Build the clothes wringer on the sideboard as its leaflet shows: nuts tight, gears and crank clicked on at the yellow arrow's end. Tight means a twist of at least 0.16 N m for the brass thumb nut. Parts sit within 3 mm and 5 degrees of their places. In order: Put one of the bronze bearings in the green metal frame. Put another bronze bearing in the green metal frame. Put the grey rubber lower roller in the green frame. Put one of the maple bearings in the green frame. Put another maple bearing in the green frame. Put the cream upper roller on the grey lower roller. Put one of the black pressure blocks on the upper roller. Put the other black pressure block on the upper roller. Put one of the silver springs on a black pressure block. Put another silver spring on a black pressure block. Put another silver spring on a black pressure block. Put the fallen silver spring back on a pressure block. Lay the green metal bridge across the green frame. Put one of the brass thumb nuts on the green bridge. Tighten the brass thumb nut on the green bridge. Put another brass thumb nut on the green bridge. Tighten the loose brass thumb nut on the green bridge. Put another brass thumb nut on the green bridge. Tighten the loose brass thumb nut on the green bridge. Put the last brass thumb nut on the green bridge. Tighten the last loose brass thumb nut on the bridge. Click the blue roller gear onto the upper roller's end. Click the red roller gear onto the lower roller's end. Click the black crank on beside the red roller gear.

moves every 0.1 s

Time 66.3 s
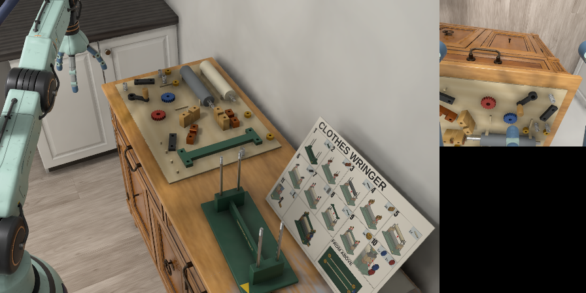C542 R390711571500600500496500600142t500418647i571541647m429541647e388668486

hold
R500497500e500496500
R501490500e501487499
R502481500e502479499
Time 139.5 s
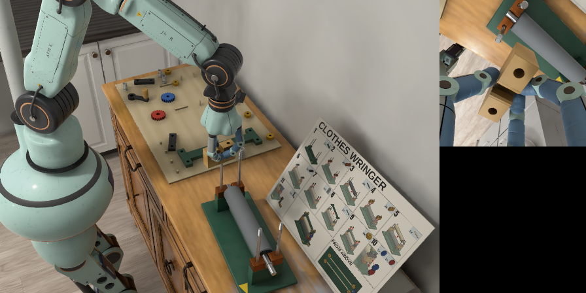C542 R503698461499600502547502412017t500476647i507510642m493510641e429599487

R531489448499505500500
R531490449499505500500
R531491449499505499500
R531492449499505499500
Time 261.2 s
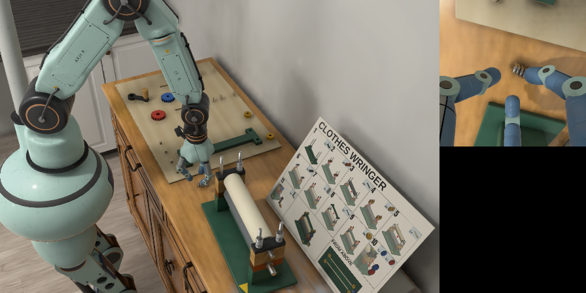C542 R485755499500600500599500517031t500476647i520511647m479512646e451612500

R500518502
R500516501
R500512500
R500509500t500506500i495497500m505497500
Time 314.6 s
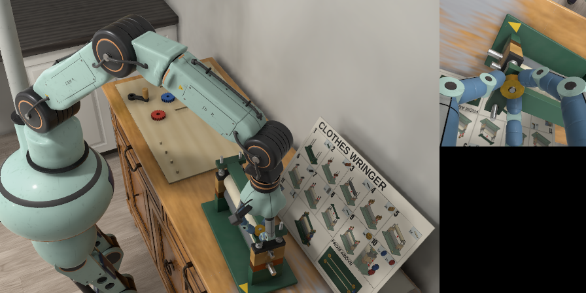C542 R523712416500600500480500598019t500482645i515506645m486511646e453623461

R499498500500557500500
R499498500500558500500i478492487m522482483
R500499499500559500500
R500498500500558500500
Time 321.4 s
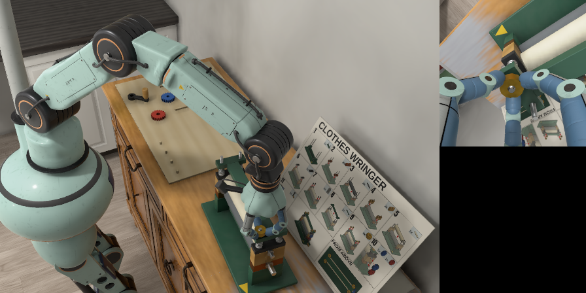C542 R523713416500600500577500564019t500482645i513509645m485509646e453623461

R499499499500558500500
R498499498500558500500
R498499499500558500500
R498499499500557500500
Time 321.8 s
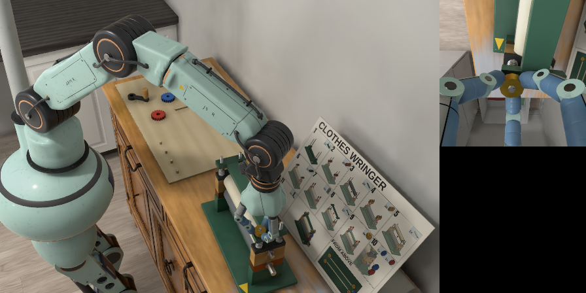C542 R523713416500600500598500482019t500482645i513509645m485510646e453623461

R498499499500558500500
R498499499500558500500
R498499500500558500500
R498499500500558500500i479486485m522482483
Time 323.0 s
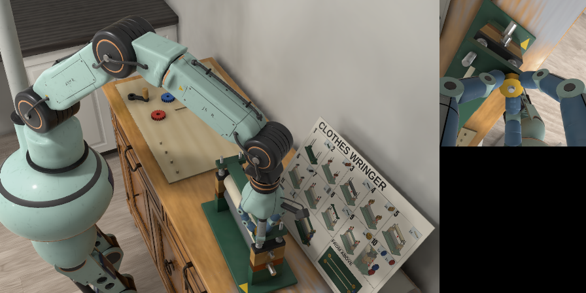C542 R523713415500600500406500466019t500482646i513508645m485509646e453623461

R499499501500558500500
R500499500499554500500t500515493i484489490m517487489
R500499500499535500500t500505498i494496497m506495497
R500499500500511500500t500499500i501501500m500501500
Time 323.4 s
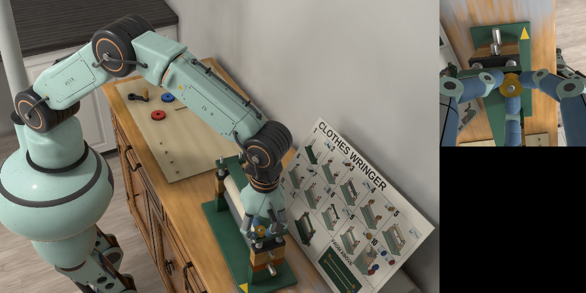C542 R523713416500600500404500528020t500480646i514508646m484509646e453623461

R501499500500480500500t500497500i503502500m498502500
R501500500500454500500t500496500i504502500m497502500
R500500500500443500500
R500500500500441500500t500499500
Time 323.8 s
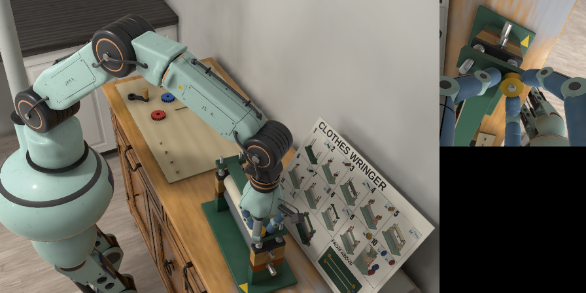C542 R523712416500600500407500463028t500476646i518510646m482511646e453623461

R500500500500441500500t500499500i503502500m497501500
R500500501500441500500i503502500m497501500
R500500500500441500500t500499500m497501500
R500500500500442501500i502501501
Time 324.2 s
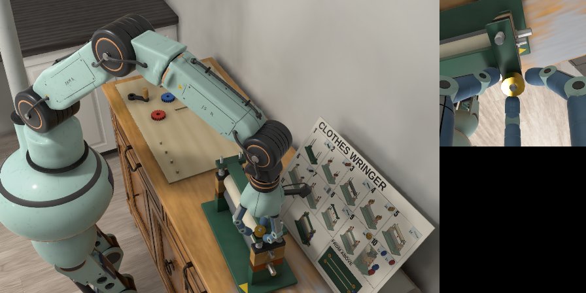C542 R523712416500600500470500405033t500476646i520512646m479512646e453623461

R500501500500441501500t500499501
R500501500500441500500
R500500500500442500500t500499500i501500500m500501500
R500499499500441500500
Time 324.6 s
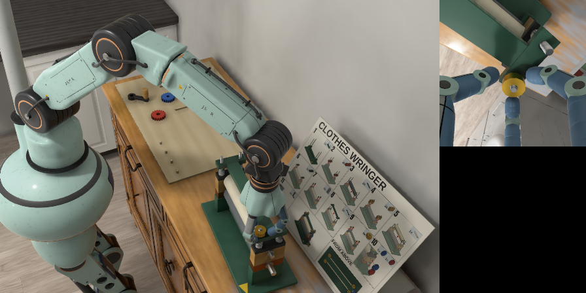C542 R523712416500600499554499416035t500475647i522513647m478512646e453623461

R500500500500441501500
R500500500500441501500
R500500500500441500500
R499500500500442500500
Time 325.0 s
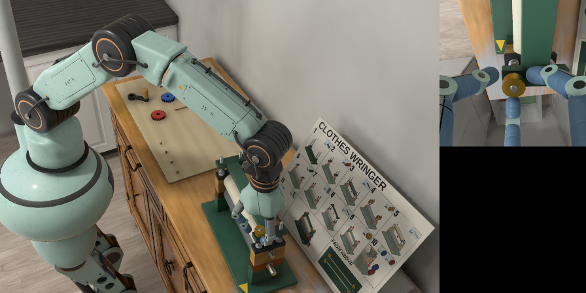C542 R523712416500600499599500490035t500474646i522513646m478513646e453623461

R499500500500441500500
R500500500500442501500
R500500500500442501500
R500500501500441500500
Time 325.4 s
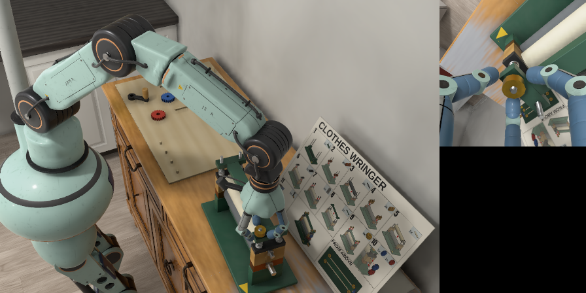C542 R523713416500600500571500571035t500474646i522513646m478513646e453623461

R500500501500442500500
R500500500500442500500
R500500500500441500500
R500500500500441500500
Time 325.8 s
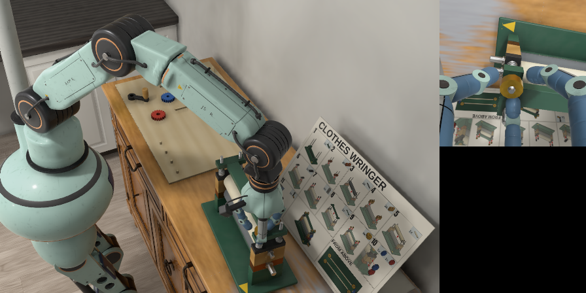C542 R522712416500600500490500600035t500474646i522513646m478513646e453623461

R500500500500442500500
R501500500500445500500t500505500i495497500m504497500
R500500500500468500500t500512500i490494500m510494500
R500500500500491500500i490494500
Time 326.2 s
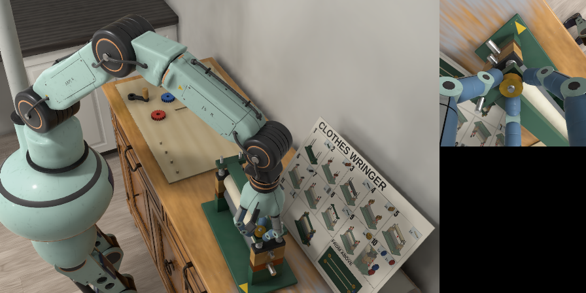C542 R523713416500600500435500576023t500481647i517509647m483510647e453623461

R500500500499503500500t500502499i496498499m503498499
R500500500500509500500t500507495i490495493m510494493
R500500500500525500500t500515490i481489486m519488486
R500500500500543500500t500520489i477487484m523486484
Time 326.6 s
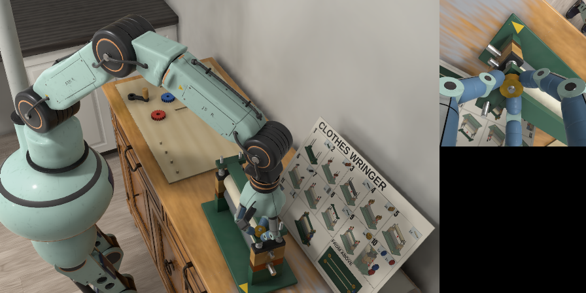C542 R523713416500600500458500591019t500482645i514508645m486510645e453623461

R500499500500552500500m521485485
R500499499500554500500i479488486
R500499499500554500500m520485486
R500499499500553500500
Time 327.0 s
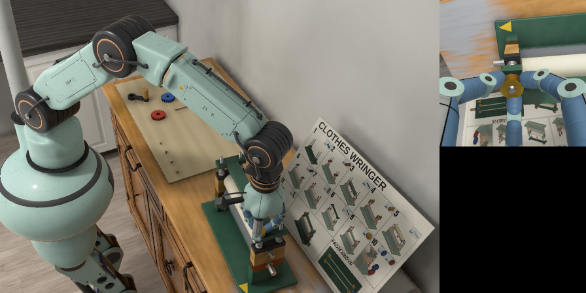C542 R523713416500600500536500593018t500482645i514509645m486510645e454623461

R500499499500554500500i479487486m520484486
R499499499500554500500
R499499499500553500500
R499499499500553500500
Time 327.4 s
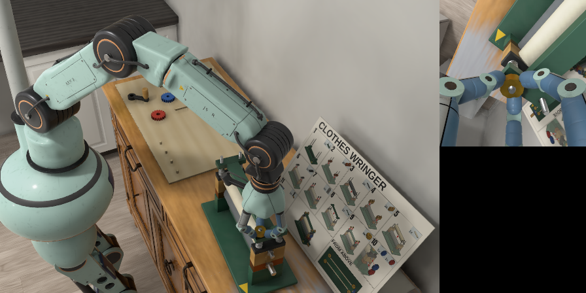C542 R523713416500600500592500539018t500482645i514509645m486510645e454623461

R499499499500554500500
R498499499500554500500m519483486
R498499499500554500500
R498499498500553500500
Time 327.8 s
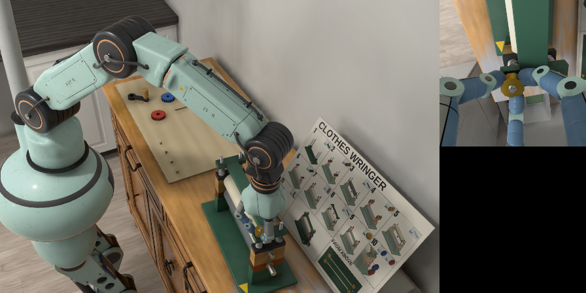C542 R523713416500600500592500460019t500482645i517505645m490512644e454623461

R498499498500554500500i476490485m515480487
R498498498500550500500i473493484m511478487
R499498499500532500500i471496484m508476488
R500498499499512500500
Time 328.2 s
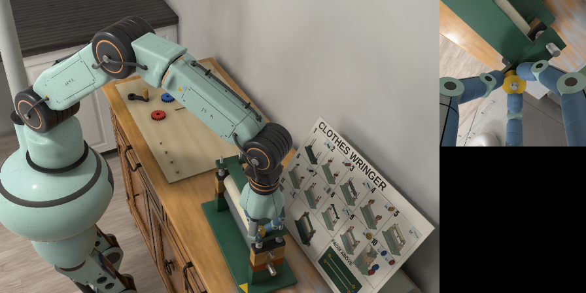C542 R522713415499600500555500417019t500482645i521501645m490508643e453624460

Rt501518490i467500484m510481489
hold
R501499499t501514493i474498488m511490492
Rt500505498i492499497m504495498
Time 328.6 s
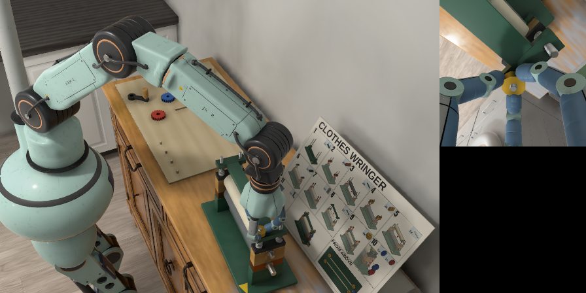C542 R523713415499600500555500416019t500482645i520501645m488509644e454623461

Rt500499500i502500500m501500500
Rt500497500i504502500m498500500
R500500499t500496500i505503500m496502500
Rt500494500i504507501m491504501
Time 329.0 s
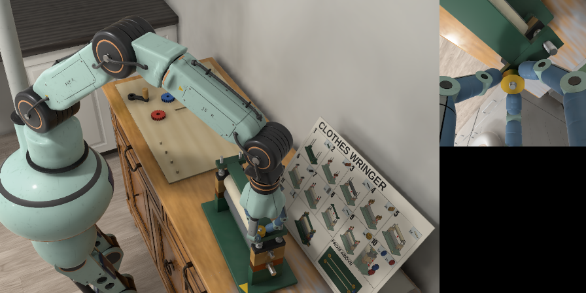C542 R523713415500600499554500416027t500477646i524503645m486510644e454623460

Rt500493500i501509501m491504502
Rt500497501i499509501
Rm496501501
R500499500
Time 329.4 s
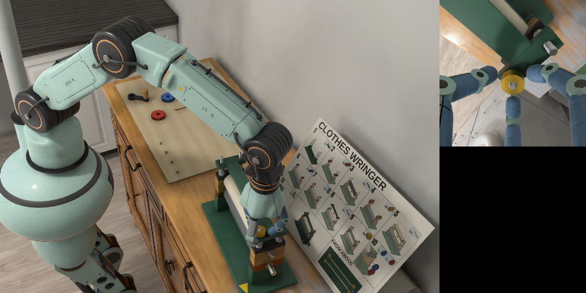C542 R523713415499600499554500416037t500473647i524512646m478513646e454623460

hold
R500499500
Ri500501500
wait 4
R500501500
hold
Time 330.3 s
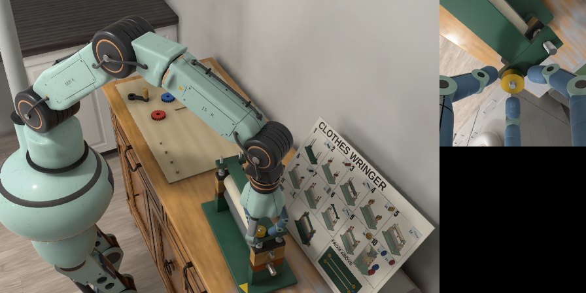C542 R523712415500600499554500416037t500473647i524513646m478513646e453623460

hold
hold
R499485500
R499470500
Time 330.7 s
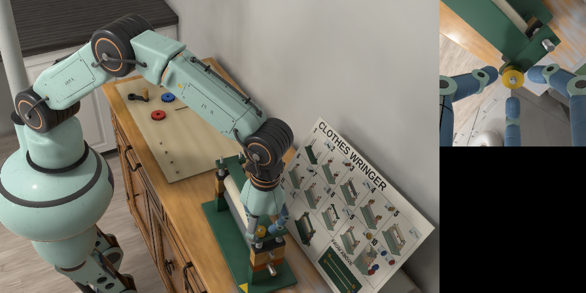C542 R523708415500600499554500416037t500473647i524513646m478513646e453623461

R497464504500499499500
R494467511500497500500
R487480526501493500500
R482494541501490500500
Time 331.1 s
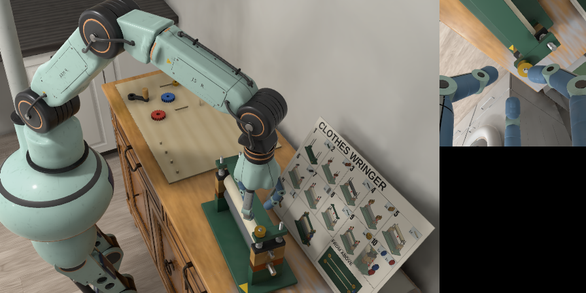C542 R519697423501600500561500420037t500473647i524513646m478513646e447615466

R476502551500488501500
R473505557500486501500
R472506558500486500500
R472507558501486500500
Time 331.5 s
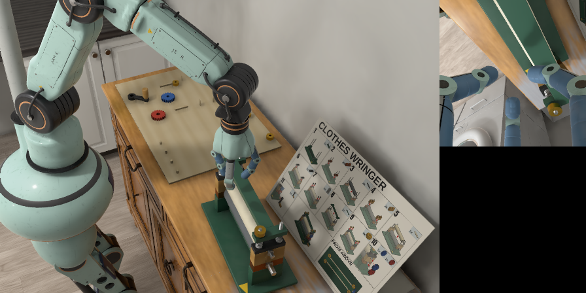C542 R507700448501600499575499434037t500473647i524513646m478513646e436603480

R472508558501485501500
R473507557501485501500
R473507557501486501500
R473506556501486500500
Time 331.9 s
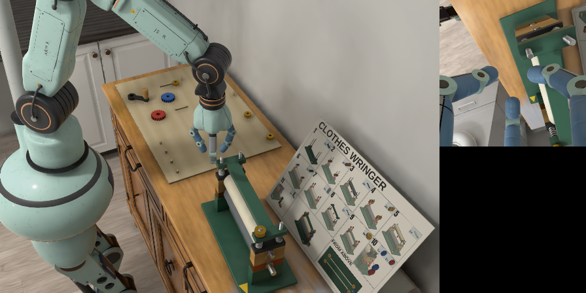C542 R495703473500600499588499452037t500473647i524513646m478513646e424597491

R473506558501486500500
R473505559501486501500
R474506560501486501500
R476508559501486501500
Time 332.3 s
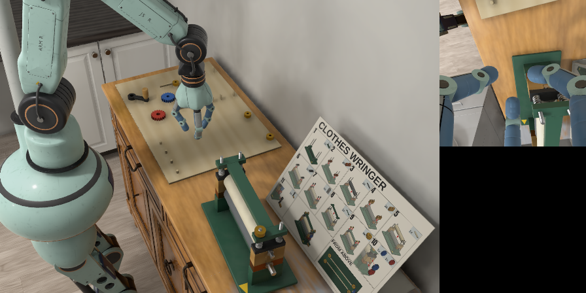C542 R483706499500600499596499472037t500473647i524513646m478513646e413593498

R477510560501485500500
R480512560501486500500
R483514560501486501500
R486517560502486501500t500499499m499501500
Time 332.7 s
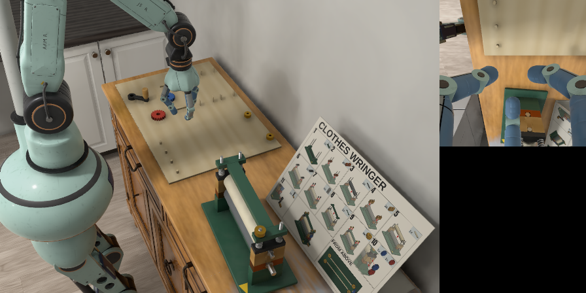C542 R475711525500600498600499494038t500473647i524513646m478513646e411593502

R489519560502487501500
R490520561501487500500t500499500
R491520562501487500500
R493519562502487500500m499500500
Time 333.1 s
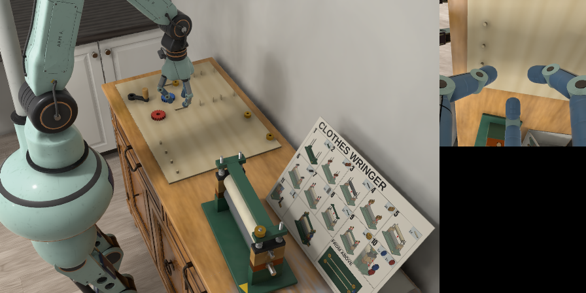C542 R470720551501600499599500514039t500472647i524513646m477514646e418596512

R493519561502487501500
R493519561501487501500
R493519562501487500500
R492520563502487500500t500499500i501501500
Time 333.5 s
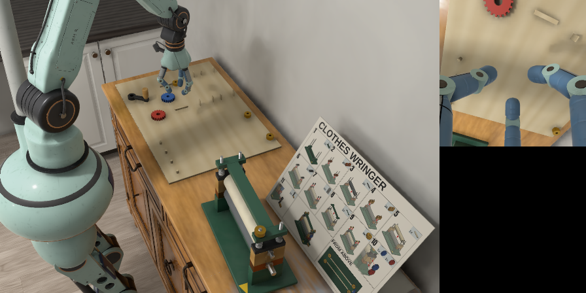C542 R467728577500600499594500533039t500472647i524513646m476514646e425603528

R491520564502487500500
R490519564501487500500
R491519564501487500500
R492520564501487500500m499501500
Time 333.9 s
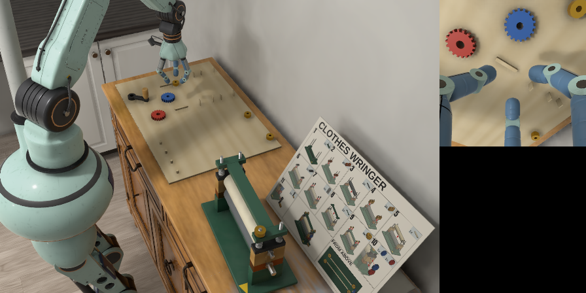C542 R463736604500600499586500551041t500471647i525514646m476514646e428615546

R494521563501487500500
R495522562501487500500
R496524552502489500500
R496525541502491500500
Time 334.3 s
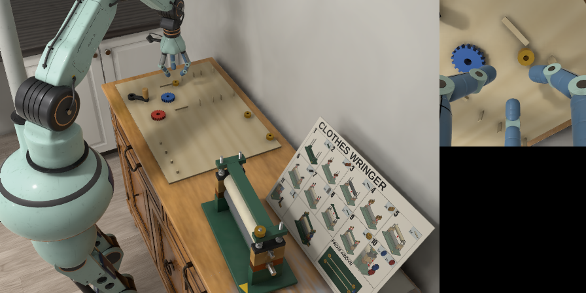C542 R460745628500600499575500566042t500471647i525514646m475515646e429631562

R498521523
R500517509
R501510502
R501503500
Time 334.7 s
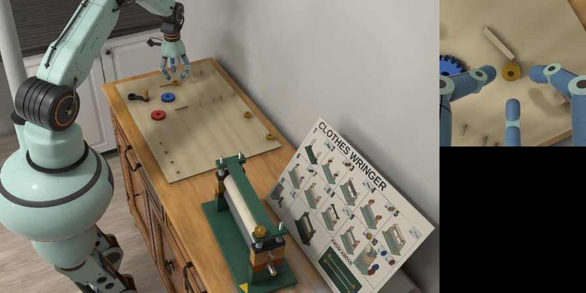C542 R460751632500600500574500567042t500471647i525514646m475515646e430638567

hold
hold
R501508498500499500500
R502516497499499500500
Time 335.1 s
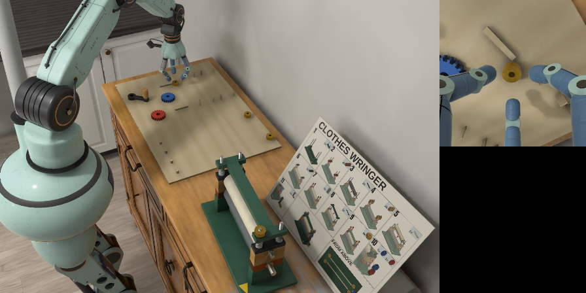C542 R460754631500600500573500568042t500471647i525514646m475515646e430639567

R502518497
R501515499
R500512499
R500508499t500506500i495497500m504497500
